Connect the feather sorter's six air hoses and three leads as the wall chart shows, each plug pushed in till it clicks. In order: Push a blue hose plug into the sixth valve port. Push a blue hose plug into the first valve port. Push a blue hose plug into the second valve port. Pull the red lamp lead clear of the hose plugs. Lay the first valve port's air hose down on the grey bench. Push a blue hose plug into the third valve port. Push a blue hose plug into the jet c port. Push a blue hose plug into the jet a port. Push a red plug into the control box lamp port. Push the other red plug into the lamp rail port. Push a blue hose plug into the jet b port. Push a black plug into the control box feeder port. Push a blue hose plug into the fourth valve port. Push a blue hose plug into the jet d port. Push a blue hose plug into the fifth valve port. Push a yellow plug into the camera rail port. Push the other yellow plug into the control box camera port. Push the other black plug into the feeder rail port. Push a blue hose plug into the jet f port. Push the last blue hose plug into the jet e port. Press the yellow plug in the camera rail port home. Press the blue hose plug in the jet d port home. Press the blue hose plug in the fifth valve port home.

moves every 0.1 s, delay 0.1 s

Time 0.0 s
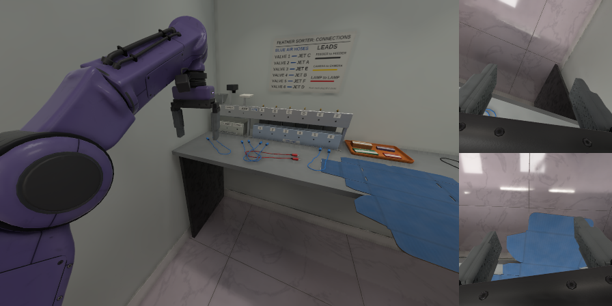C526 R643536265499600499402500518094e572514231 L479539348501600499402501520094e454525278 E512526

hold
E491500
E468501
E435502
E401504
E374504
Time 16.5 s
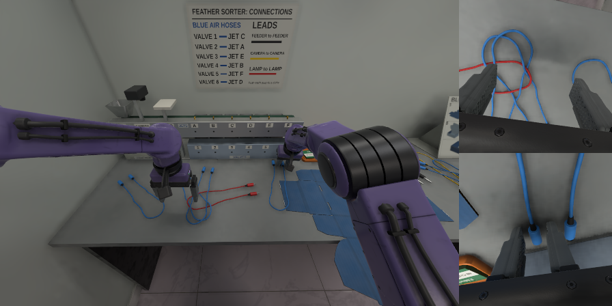C538 R566625382503593537400500509030e550538287 L463604319501600499400501499094e429511251 E500538

R500500500500500500470
hold
hold
hold
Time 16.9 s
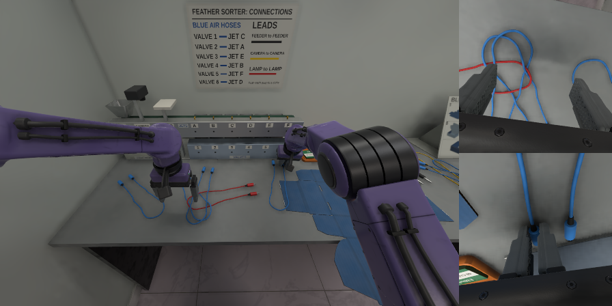C538 R566625383503593537400500509012e550538287 L463604319501600499400501499094e429511251 E500538

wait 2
R500497499
R501495498500499500500
R501490497500498500500
R501487497500497500500
R499484498500496500500
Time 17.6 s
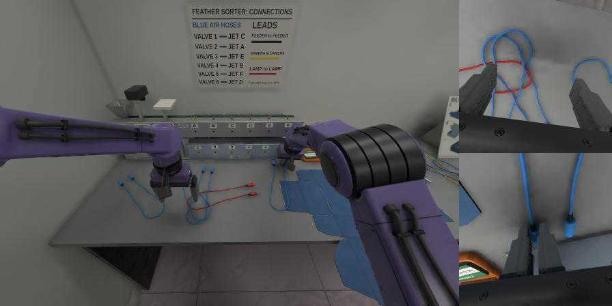C538 R566623382502593537400500507012e550537287 L463604319501600499400501499094e429511251 E500538

R498483499500495500500
R498484500500495500500
R498486500500495500500
R498489501500496501500
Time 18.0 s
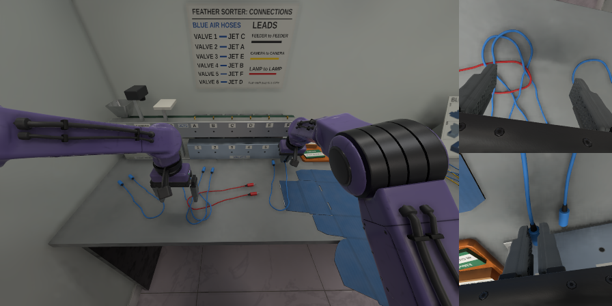C538 R566617382500593537400500501012e552534285 L463604319501600499400501499094e429511251 E500538

R498493501
R499496501500499500500
hold
hold
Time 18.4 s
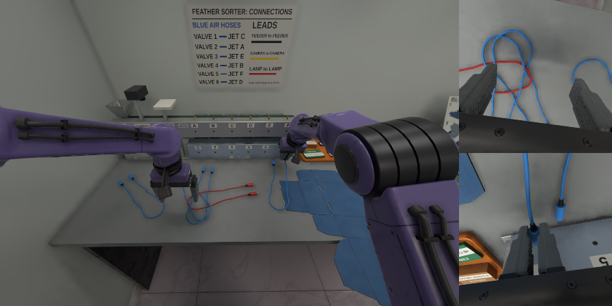C538 R565614382499593537400499498012e553533284 L463604319501600499400501499094e429511251 E500538

hold
R500500502
R500500504
R501500506
R501501507
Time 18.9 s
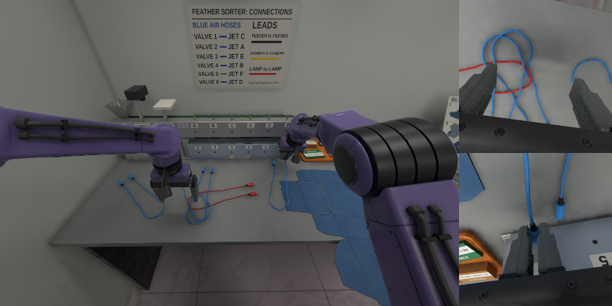C538 R565614383499593537400500498012e553533285 L463604319501600499400501499094e429511251 E500538

R501500507
R500500506
hold
R500500502
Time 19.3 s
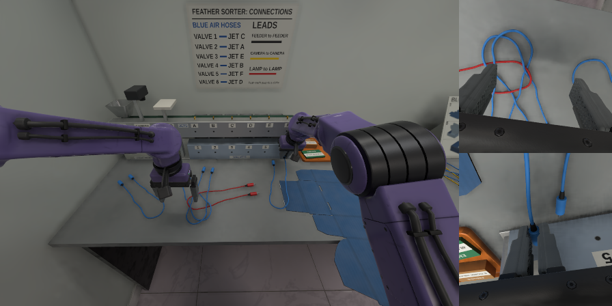C538 R566614385499593537400500498012e553535286 L463604319501600499400501499094e429511251 E500538

hold
hold
hold
R499500500
hold
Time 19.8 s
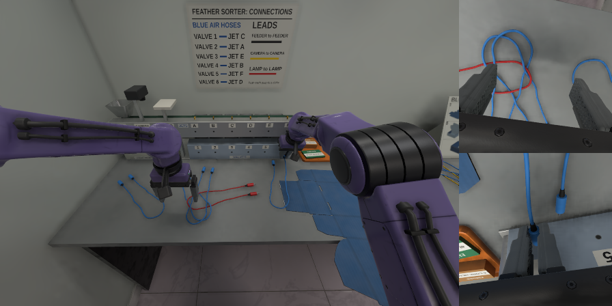C538 R566614386499593537400500498012e553536287 L463604319501600499400501499094e429511251 E500538

R498499501
hold
hold
hold
